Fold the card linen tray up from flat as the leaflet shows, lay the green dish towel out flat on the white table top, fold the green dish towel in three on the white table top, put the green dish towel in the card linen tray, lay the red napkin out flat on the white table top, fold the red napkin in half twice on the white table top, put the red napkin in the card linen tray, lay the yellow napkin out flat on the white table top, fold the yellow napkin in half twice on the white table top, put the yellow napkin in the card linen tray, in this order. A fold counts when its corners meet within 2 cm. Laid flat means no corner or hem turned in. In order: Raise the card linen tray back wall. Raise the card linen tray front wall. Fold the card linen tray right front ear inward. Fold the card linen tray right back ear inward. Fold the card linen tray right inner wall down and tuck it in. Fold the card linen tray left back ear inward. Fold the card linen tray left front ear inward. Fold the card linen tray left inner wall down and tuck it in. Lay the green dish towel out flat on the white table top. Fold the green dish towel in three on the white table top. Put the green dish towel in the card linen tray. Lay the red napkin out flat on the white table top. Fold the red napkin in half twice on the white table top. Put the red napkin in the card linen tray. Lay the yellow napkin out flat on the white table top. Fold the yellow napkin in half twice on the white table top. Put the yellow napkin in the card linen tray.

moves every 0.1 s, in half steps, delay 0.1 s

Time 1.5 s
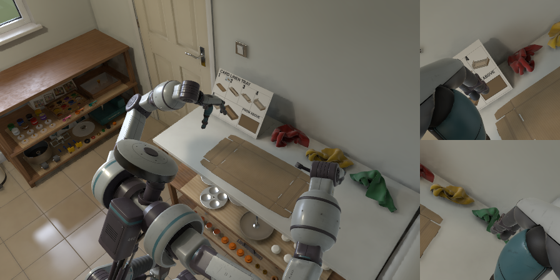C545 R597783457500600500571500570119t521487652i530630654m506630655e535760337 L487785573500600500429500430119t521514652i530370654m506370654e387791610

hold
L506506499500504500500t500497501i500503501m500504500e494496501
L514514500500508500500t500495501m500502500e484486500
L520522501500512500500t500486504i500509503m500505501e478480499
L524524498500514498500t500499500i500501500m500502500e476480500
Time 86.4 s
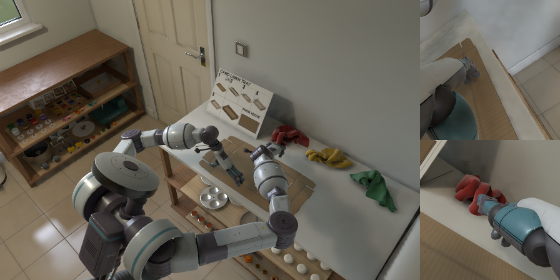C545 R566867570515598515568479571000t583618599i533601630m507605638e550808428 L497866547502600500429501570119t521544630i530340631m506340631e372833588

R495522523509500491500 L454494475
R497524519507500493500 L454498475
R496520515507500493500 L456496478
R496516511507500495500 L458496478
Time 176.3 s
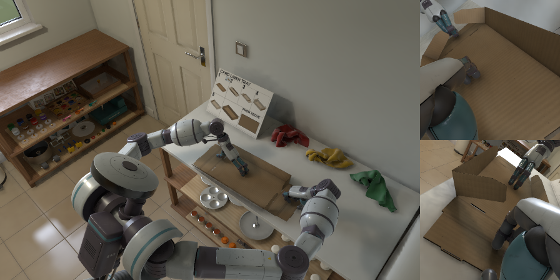C545 R583873500493600506424491564020t524530633i525588636m508554593e553807390 L506874570502600500432502573119t521544630i530341630m506340631e381837585

R503506504503500504500 Lt501497503
R503506504503500504500i500499500
Ri500498499
R499508506501500504500
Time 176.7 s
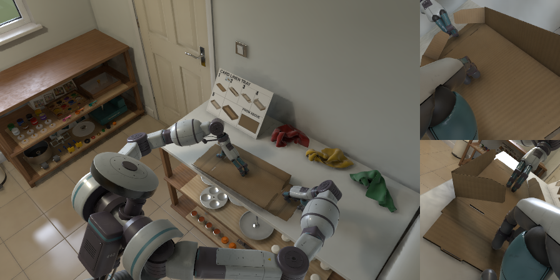C545 R583873500491599508424488564021t525530633i525588636m508554593e553808390 L506874570502600500432502573119t521545630i530341630m506340631e381837585

R495508509t499501500
R495508509 Lt501496503
R495508509
Lt501495504
Rt500503500
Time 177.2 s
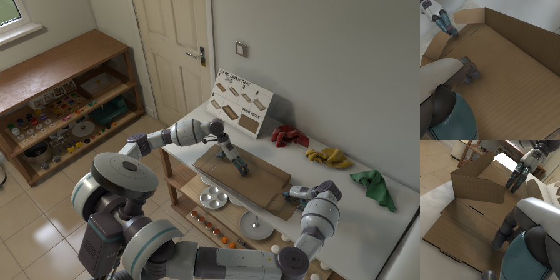C545 R583873500490599508425487564021t524528634i525586635m508554593e553808390 L507874570502600499432502573119t521545629i530341630m506340631e381837585

hold
R497506509t500504499 Lm500508505
R499504508t500505499
R499500508
R497496509t499506498 Lt501495504
R497494509t499507498 Lm500507506
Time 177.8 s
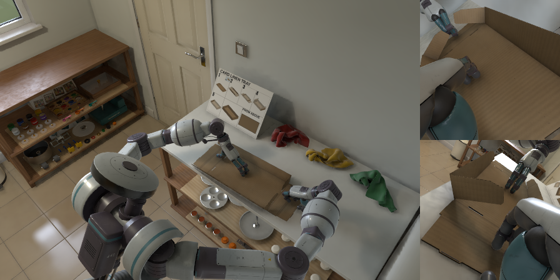C545 R583872500489599508425486564022t524528634i525586635m508554593e553808390 L507874570502600500432502573119t522545629i530341630m506340631e381837585

R497494509
R497492509
R497492509t500508497
R495492509t500509497 Lt501495504
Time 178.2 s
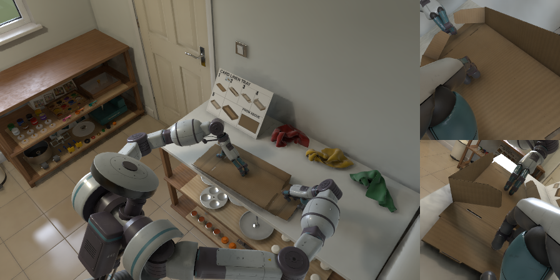C545 R583870500489599509425486564022t524528634i525586635m508554593e553808390 L507874570502600500432502573119t522545630i530341630m506340631e381837585

R498494510
R498494510t500510497
R498494510t500510497
R497492509t500510496 Lt501494504
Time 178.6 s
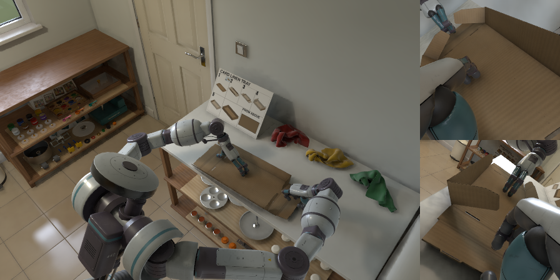C545 R583869500489599509425486564022t524528634i525586635m508554593e553807390 L507874570502600500432502573119t522545630i530341630m506340631e381837585

R497494509t500510496 Lm499507506
R497496509t500510497
R497500509500498500500t500510497
hold
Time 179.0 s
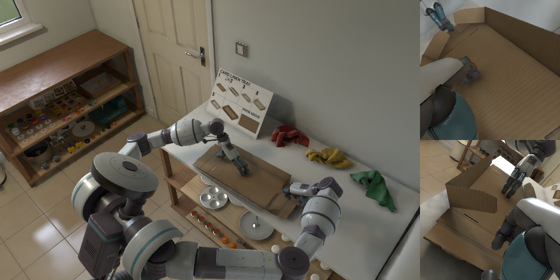C545 R582867501489599509425486564020t524530632i525586635m508554593e553807389 L506874570502600500432501573119t522544630i530341630m506339631e381837585

Lt500496503
Rt501509498
R496500511
R496492511t501508499 Lm500508506
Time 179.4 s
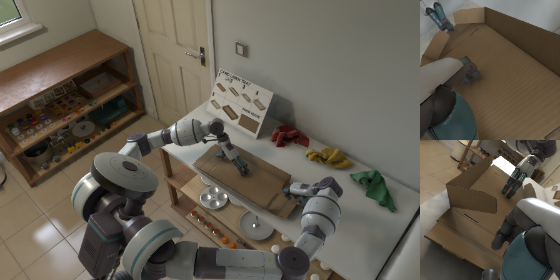C545 R583867500490599509424486564019t524531632i525586635m508554593e553806389 L506874570502600500432501573119t521544630i530341630m506339631e381837585

R494488511
R494486511
R492488513
R492488513 Lt501496503
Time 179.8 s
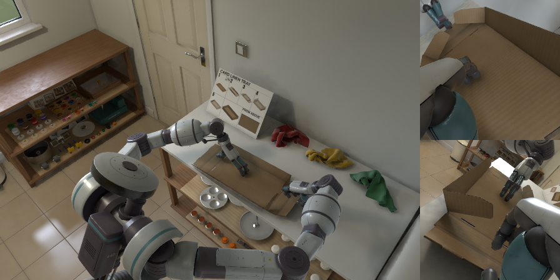C545 R582863501490599509424486564018t524532633i525586635m508554593e553806389 L506874570502600500432501573119t521544630i530341630m506339631e381837585

R494488513
R494488511t500506499
R496488511t500497501
R495488509t499493502
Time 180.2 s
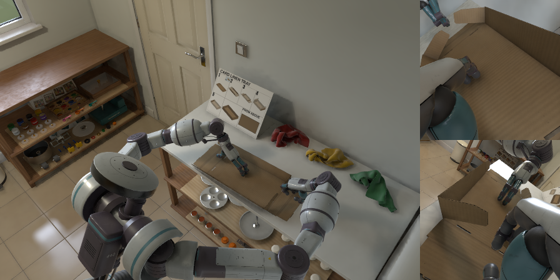C545 R580860503490599509424486564012t525538632i525586635m508554593e554805390 L506874570502600500432501573119t521544630i530341630m506339631e381837585

R497492509 Lm499509505
Lt501497503
Rt500498500
hold
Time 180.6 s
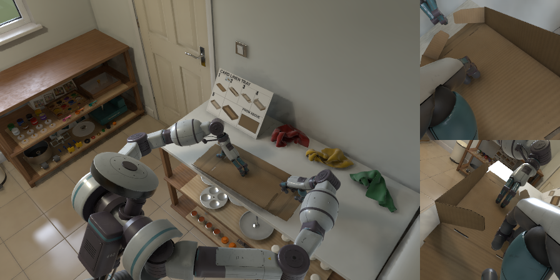C545 R579858504490599509424486564019t524531633i525586635m508554593e554804390 L506874570502600500432501573119t521545630i530341630m506340631e381837585

hold
R508510497500500502500
R517520489503500504500 Lm500508506
R522532485503500506500
R524540482505500505500
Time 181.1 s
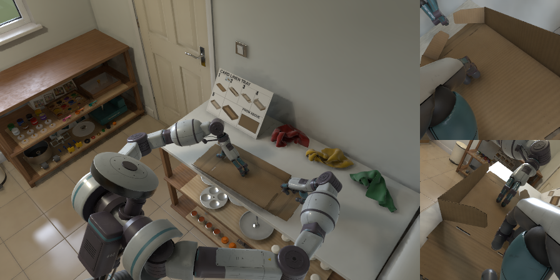C545 R581860502488599510424485563019t524530633i525586635m508554593e553805389 L506874570502600500432501573119t521545630i530341630m506340631e381837585

R520544485 Lt501495504
R518546487
R513546494500500502500e498512502
R510542498
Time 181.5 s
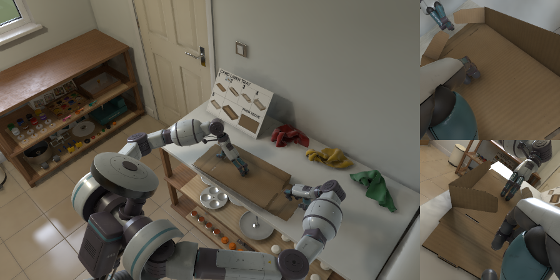C545 R584868499486598512425482563019t524530633i525586635m508554593e553809388 L506874570502600500432501573119t522545630i530341630m506340631e381837585

R506530501 Lt500495504m500508507
hold
hold
Lm499508506
